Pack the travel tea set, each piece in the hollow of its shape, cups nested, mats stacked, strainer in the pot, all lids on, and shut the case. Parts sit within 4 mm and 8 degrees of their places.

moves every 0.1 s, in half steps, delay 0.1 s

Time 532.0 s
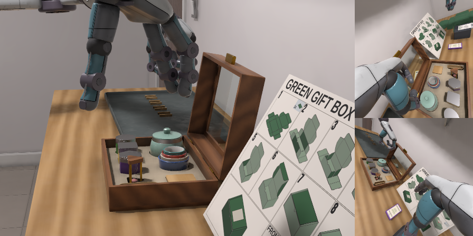C515 R489532416501600500574499567119t521486652i530630654m506630655e370517364 L498552543494600496417497556011t524464633i526420635m509446593e410509651

R499462502e503474505 L498464499501500498500e494488489
R500460500e505472507 L500460497e491488486
R501460498e505472507 L500462500e490490484
R502470501e506476508 L500470500499500502500e489496482
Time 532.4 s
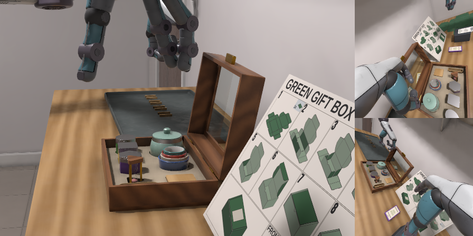C515 R489523416501600500574499567119t521486652i530630654m506630655e371511365 L498543543495600497417498556011t524464633i526420635m509446593e409506649

R502482501499500502500e503482508 L500486500500500503500e486504480
R502496501500500503500 L500498500e490520481
R503506500e506506505 L500510500
R503510500499500502500 L500514500500500503500
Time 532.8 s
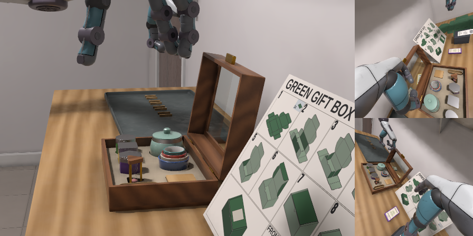C515 R489521416500600500574500567119t521486652i530630654m506630655e371506367 L498540543494600496417497556011t524464633i526420635m509446593e406507644

hold
hold
hold
Rm500499500
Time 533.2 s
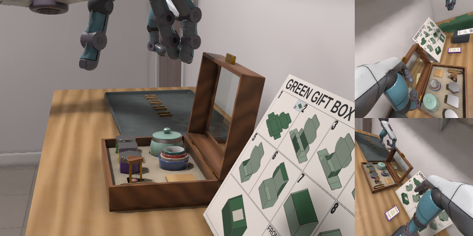C515 R489521416500600500574501567119t521486652i530630654m506630655e372508367 L498541543493600496417496556011t524464633i526420635m509446593e406509644

Ri498500500m500485501
R500498500i495500500m500447484 L502500501
Ri493500499m502430455
Ri494500499m503447446
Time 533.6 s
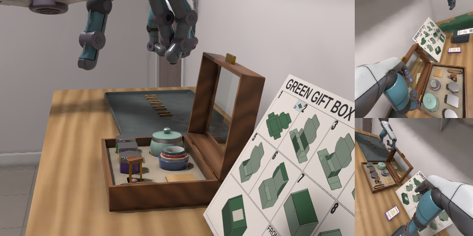C515 R489521416500600500574501567103t521486652i526629653m505591647e372508367 L498541543493600496417496556011t524464633i526420635m509446593e406509644

Rm502478461
hold
Rm500499492
Rm500500495
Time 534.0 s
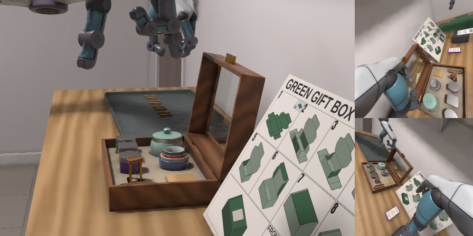C515 R489521416500600500574500567085t521486652i522629653m508554598e372508367 L498541543493600496417496556011t524464633i526420635m509446593e406509644

hold
R502500510t500503501i500498501 L495498509
R507500525500504500500 L489500525500500497500
R513498549500508500500i500493502 L482502548501500496500
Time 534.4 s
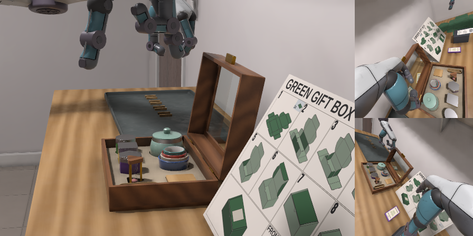C515 R489521418500600500574500567084t522487652i522629653m508554594e373508368 L497541544493600497417496556011t524464633i526420635m509446593e406509645

R520496571500510500500t500505501i500496501 L472504568502502494500
R524498582500512500500t500507501i500495501 L468502581502502494500
R524498585498512499500i500495500 L469502584503502497500
R521500582498512499500t500506500i500492500 L468502581503502497500
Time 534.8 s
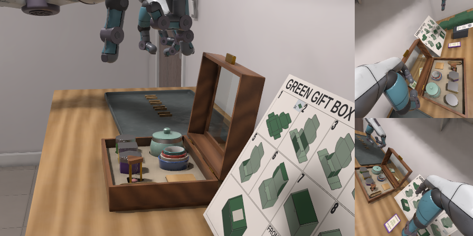C515 R494521433499600500580501560073t522494654i522622655m508554594e381513372 L492542559498600498417499556011t524464633i526420635m509446593e397511656

R522500581500512500500t500507500i500491500 L467506580504500495500
R522500581501512498500t500509500i500490500 L467510580503500497500e438500555
R524498582501510498500t499510500i499495500 L467512580
R524500582500510500500t499509500i499495500 L468518581
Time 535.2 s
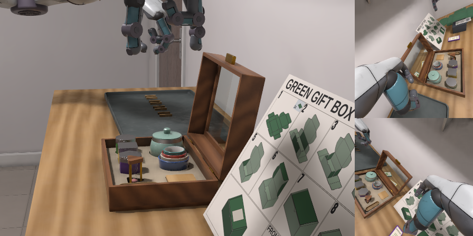C515 R499521450500600500585500553058t522504654i522610655m508554594e392518380 L485543577501600500418501557011t524464633i526420635m509446593e385512669

R524504582498512499500t500508497i500495500 L471524581
R524500582498512499500t501509491i501492495 L474520581e440500543
R524500582500512500500t502509487i501491490 L472520580
R524502582501512498500t502509484i502491485 L471520581
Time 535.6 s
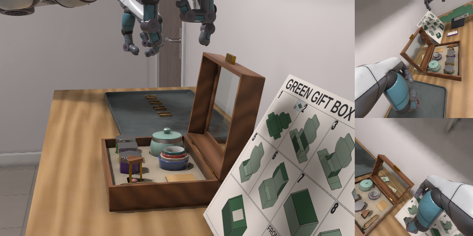C515 R504521468499600500589501545041t522516648i522601652m508554594e404521391 L479548595501600500418500557011t524464633i526420635m509446593e371513679

R525502581500512497500t501505490i502492486 L470520580
R529504579498512499500t501505493i502492491 L470520580
R533508577500512500500t500506497i501497496e546500559 L471520581e440492529
R537510576501512498500t500504498i500497499 L472522580
